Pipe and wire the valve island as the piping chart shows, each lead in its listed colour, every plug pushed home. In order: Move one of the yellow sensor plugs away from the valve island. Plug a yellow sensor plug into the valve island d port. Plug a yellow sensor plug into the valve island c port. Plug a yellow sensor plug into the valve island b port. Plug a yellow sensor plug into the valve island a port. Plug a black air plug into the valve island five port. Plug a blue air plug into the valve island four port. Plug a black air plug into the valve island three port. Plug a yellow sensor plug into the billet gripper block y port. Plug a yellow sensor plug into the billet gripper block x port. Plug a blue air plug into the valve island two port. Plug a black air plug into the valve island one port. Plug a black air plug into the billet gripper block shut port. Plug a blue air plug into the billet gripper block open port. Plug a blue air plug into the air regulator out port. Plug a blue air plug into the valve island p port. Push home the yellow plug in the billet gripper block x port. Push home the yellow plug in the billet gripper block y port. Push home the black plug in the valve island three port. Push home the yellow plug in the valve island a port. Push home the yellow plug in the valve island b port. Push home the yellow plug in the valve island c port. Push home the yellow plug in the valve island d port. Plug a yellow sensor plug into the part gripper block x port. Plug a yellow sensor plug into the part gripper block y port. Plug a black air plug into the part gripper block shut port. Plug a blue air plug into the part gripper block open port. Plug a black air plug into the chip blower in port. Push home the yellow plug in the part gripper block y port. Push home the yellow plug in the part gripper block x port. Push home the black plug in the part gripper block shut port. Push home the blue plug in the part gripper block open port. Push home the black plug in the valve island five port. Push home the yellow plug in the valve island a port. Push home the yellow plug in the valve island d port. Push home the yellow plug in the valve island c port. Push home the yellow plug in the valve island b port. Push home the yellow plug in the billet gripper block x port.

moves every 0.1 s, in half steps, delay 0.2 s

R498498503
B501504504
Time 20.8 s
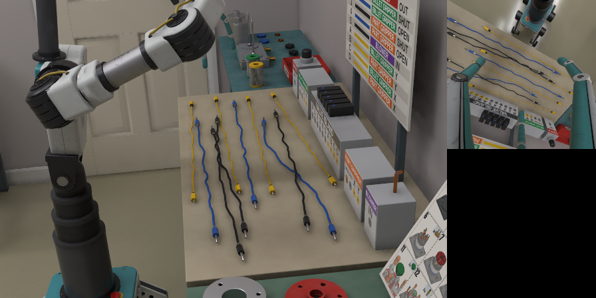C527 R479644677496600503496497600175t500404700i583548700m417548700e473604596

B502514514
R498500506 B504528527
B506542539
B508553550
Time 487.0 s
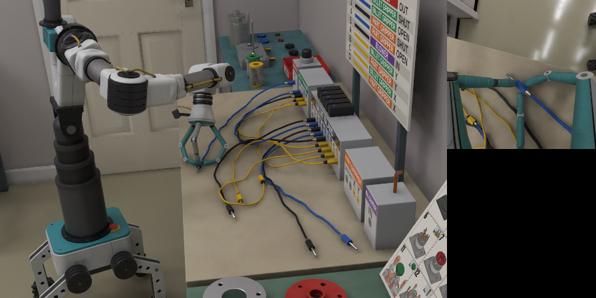C527 R468728655487586451516551585023t500481668i516506666m484507666e429646621

Ri490498496m510497496
R497506498t500503499i495501500m504500500
Rt500503500i496501501m503501501
Ri495500500m504500500
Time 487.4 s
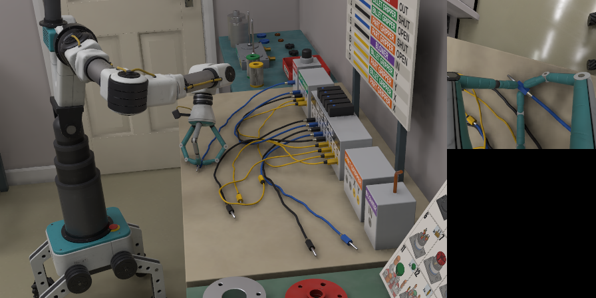C527 R468729655486586451516551585014t500486665i513504664m488504664e430646621

hold
Ri496501500
Rt500504499i495500499m505500499
Ri494500499m505499499
R497502498t500505498i493499498m506499498
R497498498t500506498i492499498m507498498
R497492498t500507497i492498497m508498497
R497488498i491497497m509497497
R497482501t500507496i490496496m510495496
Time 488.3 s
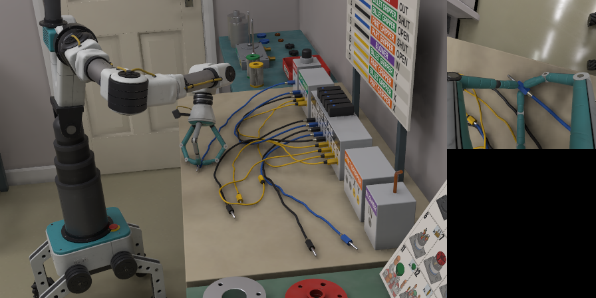C527 R468728655486586451516551584013t500487666i512505665m488505665e430646622

R496476502t500508496i489495495m511494495
R498468503i488494494m512494494
R497464501t500509495i487494493m513494493
R499466502i486493492m514493492
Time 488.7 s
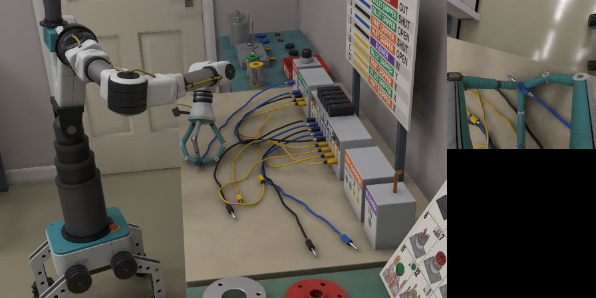C527 R468726655486586451516551584012t500489665i512506667m488505667e429646621

R497474501t500509495
R497484501t500510494i485492491m515492491
Ri484492491m516492491
hold
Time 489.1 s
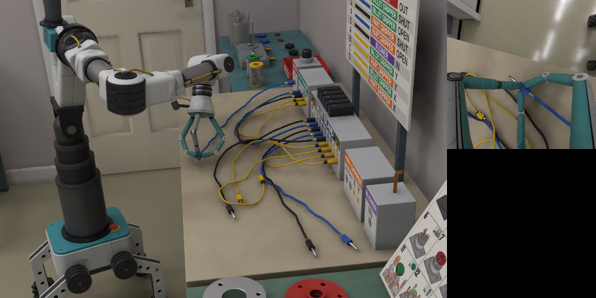C527 R468721655486586451516551584012t500489665i512506667m488506667e428646621

Rt500508495m515493491
Rt500508496i485493491
hold
hold
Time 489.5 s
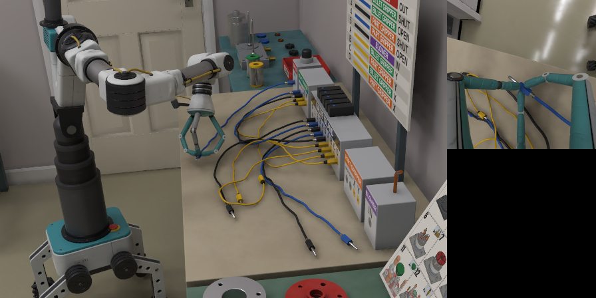C527 R468720655486586450516551584011t500491664i512506667m488505667e428646621

R502496504500496500500t500507497
R506492506500490500500
R514486512498482499500i486494492m514494492
R522482514496476499500
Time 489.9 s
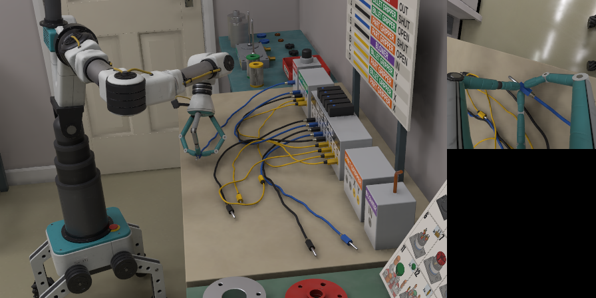C527 R469720655487586450515551584011t500491664i512506667m488505667e428646621

R529478517494468498500
R534476521494462498500
R536474522494458498500t500506497
R538472523494458498500i487494492m513495492
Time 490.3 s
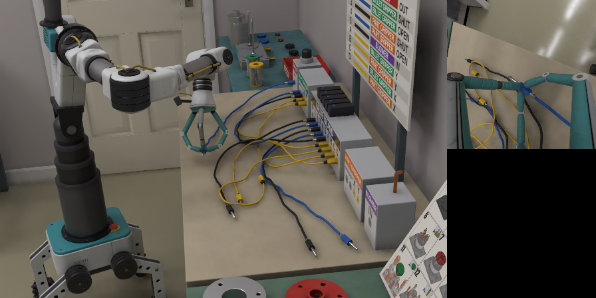C527 R474717657495585447502553585011t500491664i512506667m488505667e431645622

R539472524494458498500
R538472523494458498500t500505498
R538472523494458498500
R538474526494458498500
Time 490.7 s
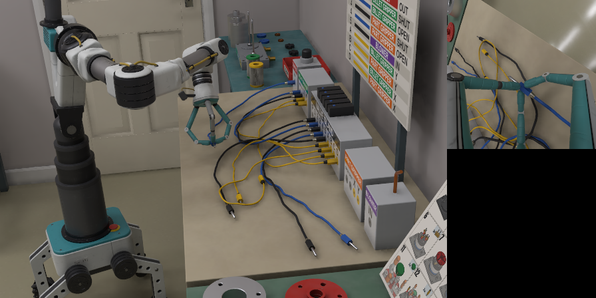C527 R482713661509583444482556581011t500491664i512506667m488505667e434643624

R542476531496458499500
R543480536497456498500e504490501
R548484544498456499500
R550490548498456499500
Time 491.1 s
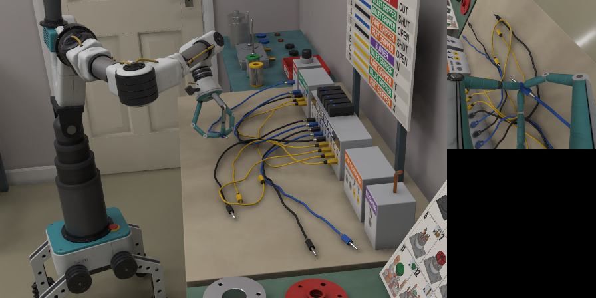C527 R491709666523581446462559572011t500491665i512506667m488505667e435642625

R554494553500458500500
R555494554500458500500
R554494556501458498500
R553492557501456498500
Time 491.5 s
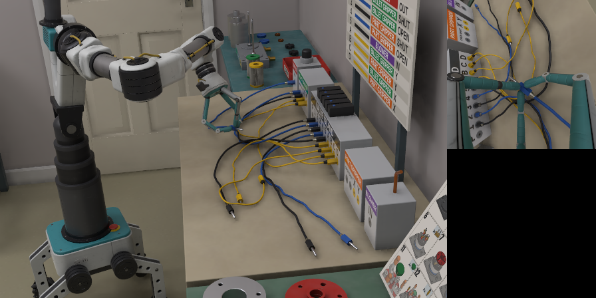C527 R502708675537580453445559559011t500491665i512506667m488505667e438639627

R554494556501456498500i486495492e507492504
R554494556501456498500
R553494554500458500500
R553494554500458500500
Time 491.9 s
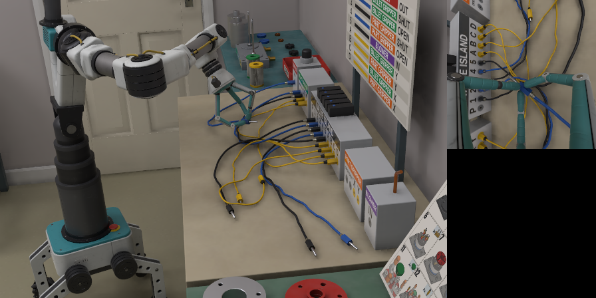C527 R513707685548580464432559543011t500491665i512506667m488505667e440638629

R552496552497460501500
R553498547493462500500t500504498i487496492m513496492
R550504543484466499500e533484527
R548508539477468499500e541478539
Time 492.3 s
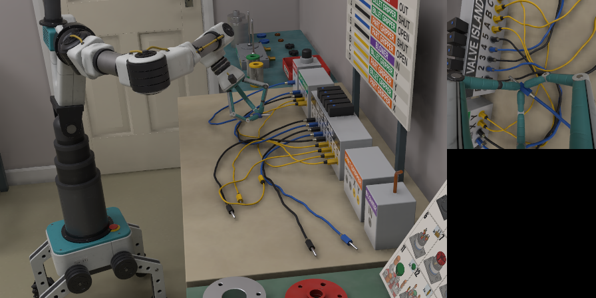C527 R523707696555580476423559524011t500491665i512506667m488505667e443636631

R546510536471472500500e549470549
R545512533468476500500e553476554
R545512530466478501500
R542516531464478500500
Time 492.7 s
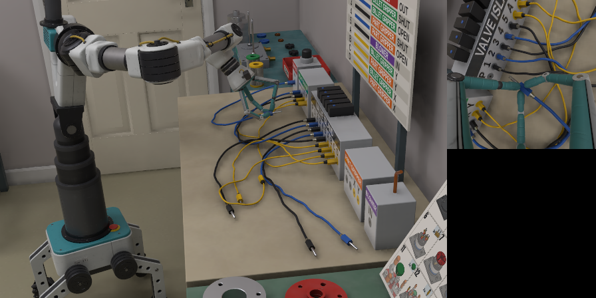C527 R532708703559577475421561501011t500491665i512506667m488505667e450632637

R544514532464478500500
R545516530467478499500
R547516527471482500500
R549520521477486499500
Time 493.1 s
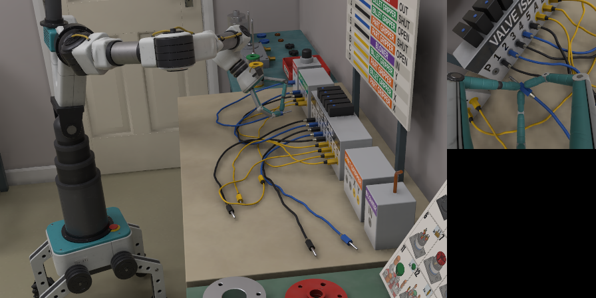C527 R541711708562571467422558478011t500491665i512506667m488505667e459629649

R546520514486490500500
R539520510t500504499i486496492m514496492e520504535
R530512506498498499500e511502519
R519506503
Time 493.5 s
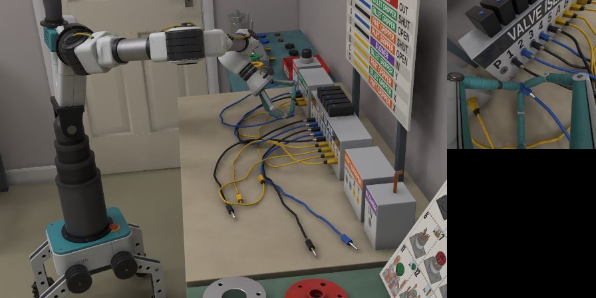C527 R550715711565567463424554464011t500491665i512506667m488505667e466628659

R509500501
R500502500t500503499m514497492
Rt500502499i487497493m513497492
hold
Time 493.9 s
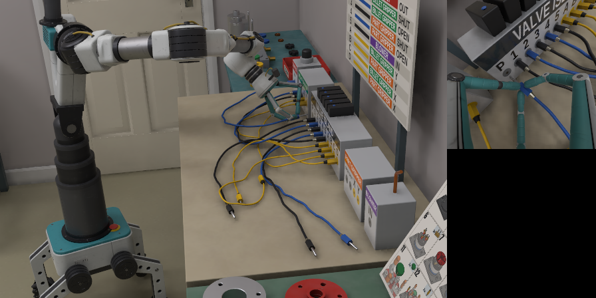C527 R553716711565566463424554464011t500491665i512506667m488505667e467628662

Rm513497493
Rt500502500
hold
hold
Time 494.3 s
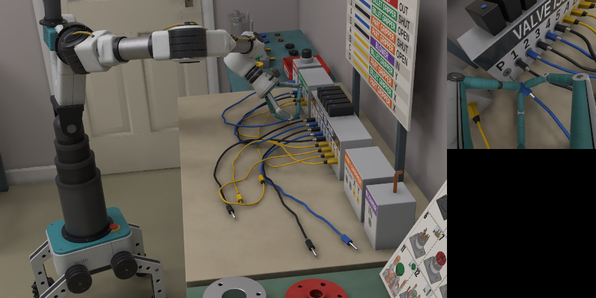C527 R553716711565566464424554464011t500491665i512506667m488505667e467629662

Ri488497493
hold
R497496501t500501500i489498494m512498494
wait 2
R502496501t500500499m511498494
R507498500t500499500
R513500499m511499494
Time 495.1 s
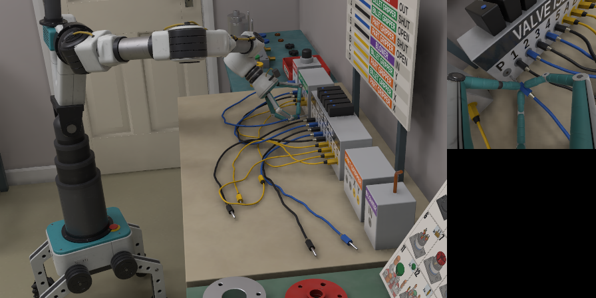C527 R553716711565566464424554464011t500491666i512506667m488506667e467629662

R516502498t500502500i487497493m513498493
R516502501t500503499i486496493m514497492
R515498503499498497500i486496492
R512494503499492490500i487497493m514498492
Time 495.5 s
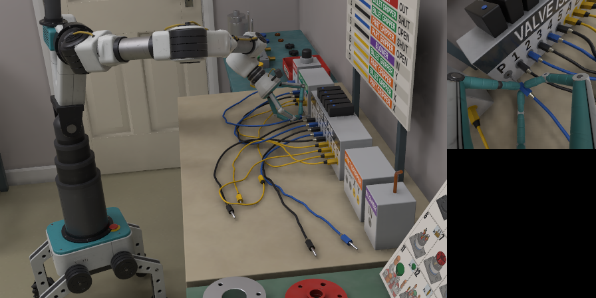C527 R556717711565566463424554464011t500490665i512506667m488505667e468629662

R512490503499488480500t500502499
R509488504500482471500m513498493
R508486506501480469500t500501499
R506486506502482472500i488498494
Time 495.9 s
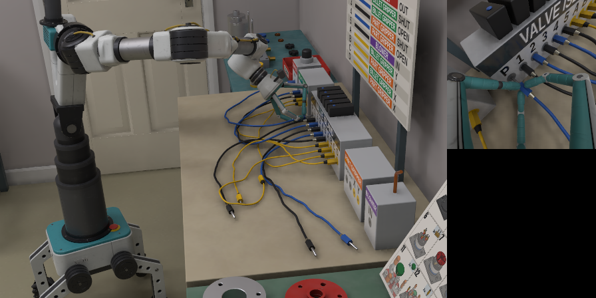C527 R559717711569563465428558461011t500491665i512506667m488506667e467630662

R507488504500488478500t500502498i490495495m510495495
hold
Rt500503498
R503494502499498497500
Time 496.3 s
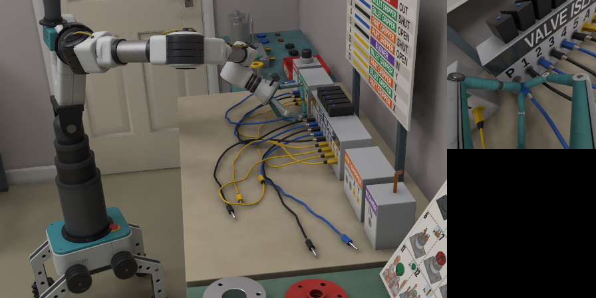C527 R561714713582551474443568455010t500492664i512506667m488507667e465632657

hold
Rt500499500
hold
Rt500499501i491496496
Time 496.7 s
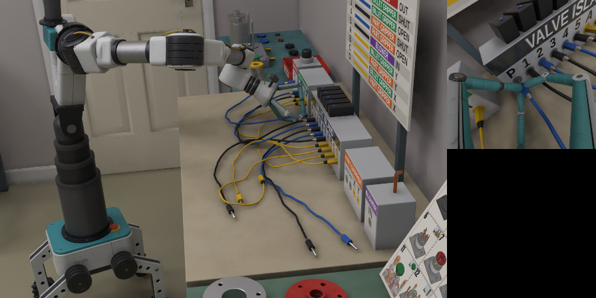C527 R561714713584549475445570454008t500495662i512505666m488506667e465632657

Rm510496496
R501494503t500498502i493498497m508497497
R499494502t500494503i498501499m503500499
R496494499t500491504i501503501m499502501
R494494498i502503501
R487496498502502501500m499502500
R483498501503502499500t500502501i499499501m500501500
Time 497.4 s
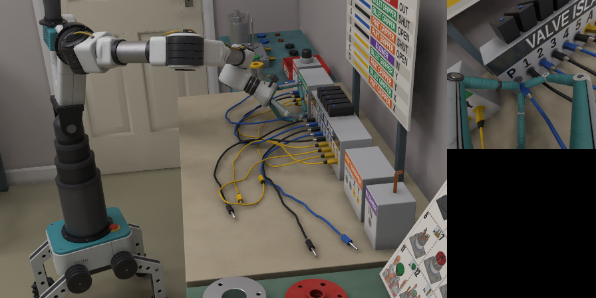C527 R561713713584549475446570453014t500488666i512507667m487507667e465632657

R484498502503502499500t500503499i497498499m504498498
R490498501t500507496i492495496m509495496
Rt500510494i488493493m513492493
Rt500498501i499501500m502500500
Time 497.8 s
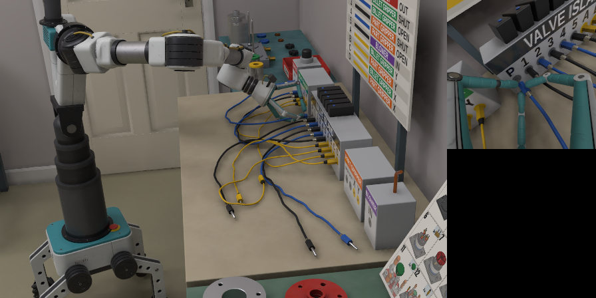C527 R559713713584549475445570455016t500487668i512507668m486508668e465632656

Rt500496503i499502500
Rt500498502i494500498m506499498
Rt500509495i488494493m512494493
Rt500515490i481490487m519490487
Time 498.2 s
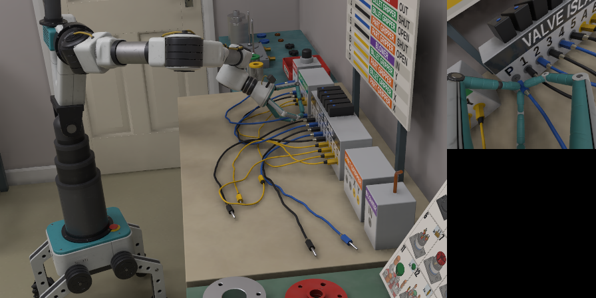C527 R559713713584549475445571455013t500489666i513506668m487506668e464632656

Rt500512491i479490486m521490486
Rt500506496i481492488m519492488
Rt500503500i483493490m518493490
Rt500501501i484493490m517493490
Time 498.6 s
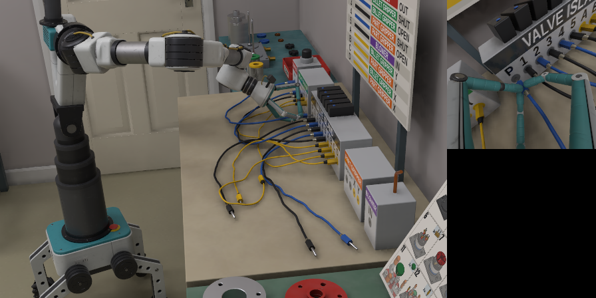C527 R559714713583549475445570455007t500497661i512504667m487504667e464633656

Ri484494490m517494490
R497496501t500500501i485494490m516494490
Rt500500502i486495491m515495491
hold
Rt500500502
Rt500500501m514496491
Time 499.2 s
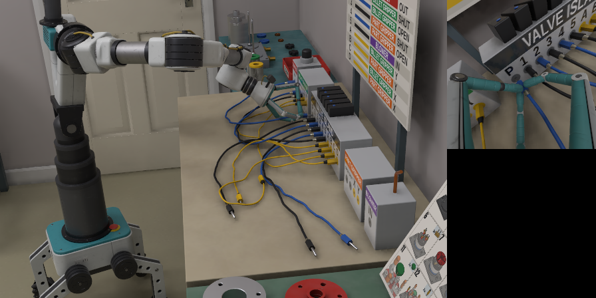C527 R559714713584549475445571455007t500496662i512504667m487504668e464633656

Ri487496492m514496492
Rt500499501
Ri488497493m513497493
hold
R499496502t500505497i482494488m519494488
Rt500510493i476490482m525490482
R502496501t500510493
R506496502i475489482m526489482
R511496502t500508496e504496505
R515496503
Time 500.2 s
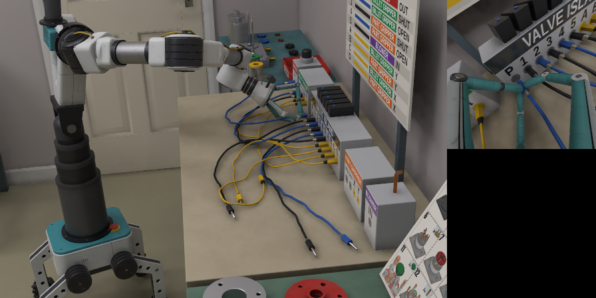C527 R559714713583549475445570455007t500497661i512505667m487505667e465633656

R519496503t500506498
R518494505t500506499i475489481m526489481
R517494504
R521494504
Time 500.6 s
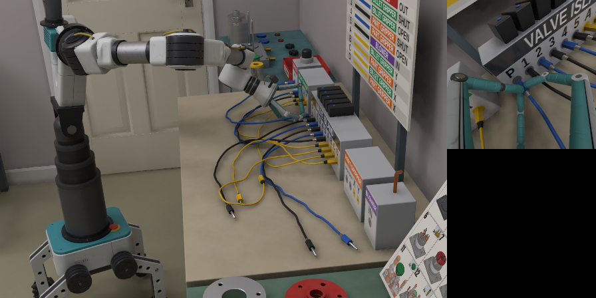C527 R561714713583549475445570455006t500498659i512505667m487505667e465632657

R524494504t500504500
R521494502
R515494503
R511494502
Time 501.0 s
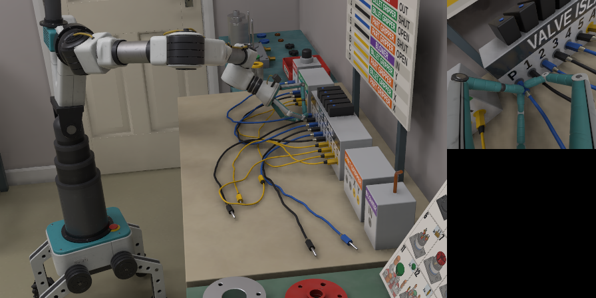C527 R563714713583549474445570455006t500499660i512505667m487506667e466632658

Rt500503501i474488480
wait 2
R511494502
R513494502
Rt500502502i474489480m527489480
R515494503
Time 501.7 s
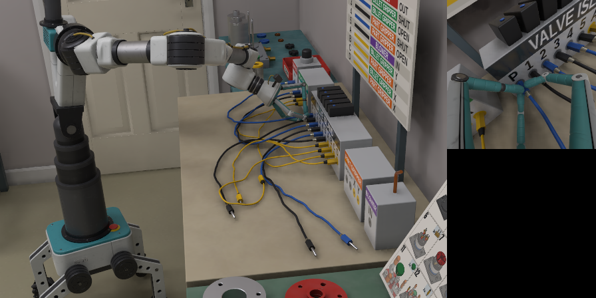C527 R564714713583549475445570455006t500499660i512506667m487506667e466632658

hold
Rt500507495i476487483m525487483
hold
hold
R513492502
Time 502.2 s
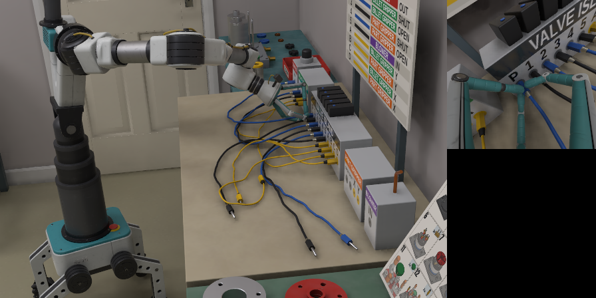C527 R564714713583549475445570455006t500499659i512506667m487506667e466632658

Rt500506498
R511492502
R506492502
R502492501
R496492499
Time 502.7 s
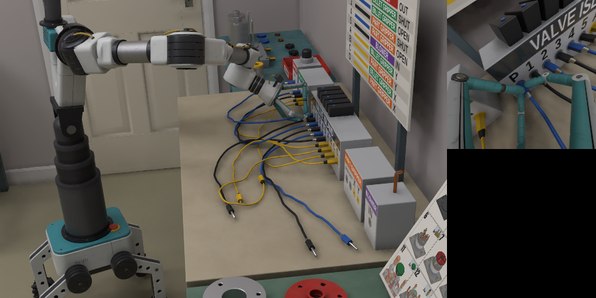C527 R565714713583549474445570455005t500500658i512506667m487506667e466632659

R491492499
R489492498
R488492499
hold
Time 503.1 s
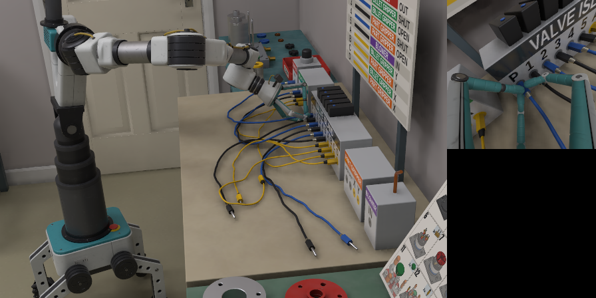C527 R564714713583549475445570455005t500499659i512505668m487506668e466632658

Rt500507498i476488481m525489481
hold
hold
Rt500503500i480491484m521491484
Rt500500502i484493487m517493487
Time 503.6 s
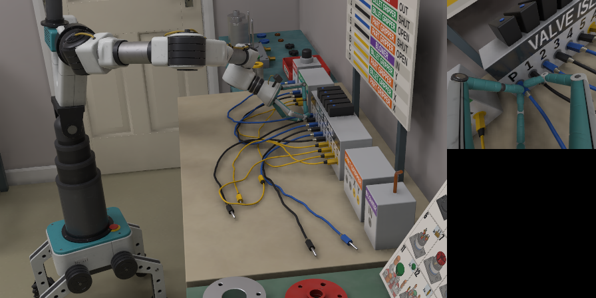C527 R564714713583549474445570455005t500499660i511505669m487505669e466632658

Rt500500501i491496494m509497494
R490492501t500501500i499500500m501500500
R481488504t500500499i501501500m500501500
R464480507t500499499i502501500m499501500e492492487
R446466509t500499500i501500500m501500499e486486478
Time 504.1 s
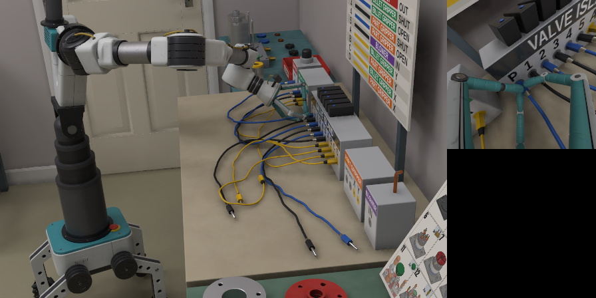C527 R564713713583549474445570455006t500498660i511504669m486504669e466632658

R430450508t500497501i501501500m500501499e480478472
R426444506t500488504i505504499m496504499
R436448505t500486506i505505499
R455460503t500488505m497503499
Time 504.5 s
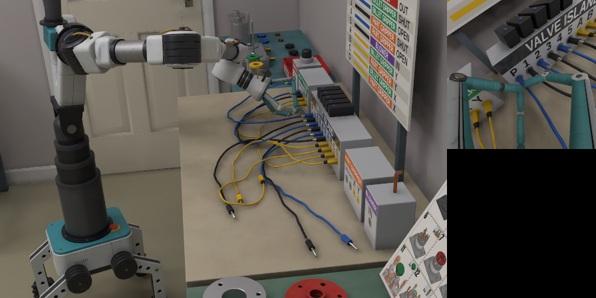C527 R554707714584549475445571455009t500496660i513505669m486506669e463630655

Rt500494503
Rt500497502
Rm500501500
hold
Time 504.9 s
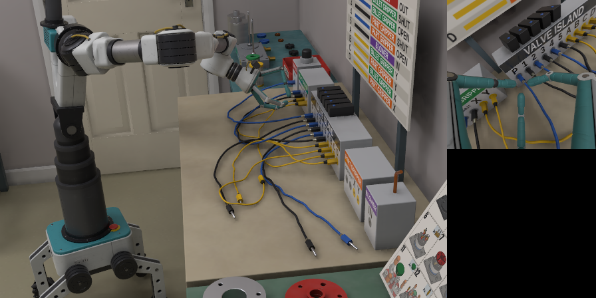C527 R547702714584549475445571455026t500481666i518510668m482509668e461628651

hold
R496496509506500499500e502492501
R494496520510500499500
R489494538517500499500
R483496554524500499500
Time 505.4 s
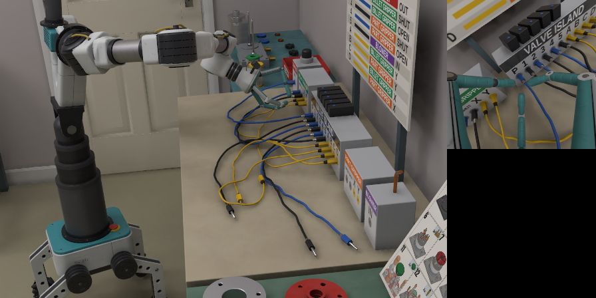C527 R547702715584549475445571456027t500480667i518510668m483510668e461627651

R482494570533498498500
R478492579538498497500
R475492584540498498500e512508515
R475494587540498498500e514506522
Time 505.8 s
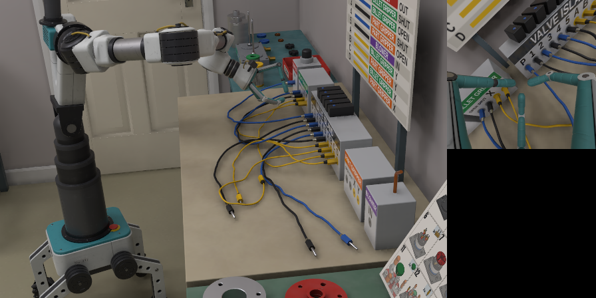C527 R545701725584552483446578468027t500480667i518510668m483510668e462627654

R479494582538498497500e513508516
R479494570534498496500e511512512
R483496554526498498500e508512510
R488496540518500498500e507510507
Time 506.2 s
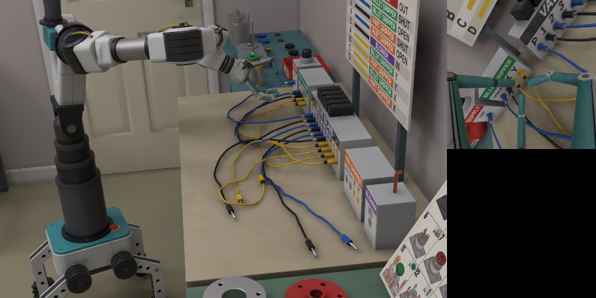C527 R541701740585553496447584486027t500480667i518510668m483510668e465628657

R493496522510500499500e503504507
Re500502500
hold
hold
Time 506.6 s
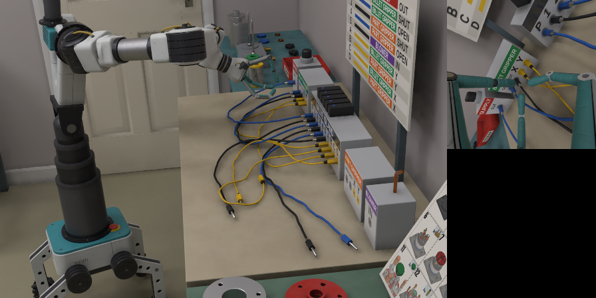C527 R540700747585552502448585495027t500480667i518510668m483510668e466629660

hold
Rt500504504i498500504m501499504
Rt500523516i493498519m506496520
Rt500548521i489498535m509494536
Rt500568512i481496536m516490536
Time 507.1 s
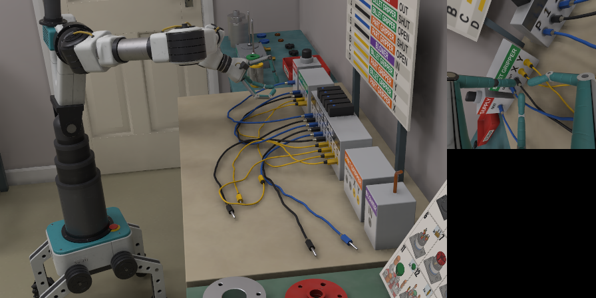C527 R540700747585552502448585495025t500483670i517510671m483510670e466629660

Rt500574490i482496523m515491522
Ri487496508m511493507
Ri494498501m505497501
Rt500502498i503501500m502500499
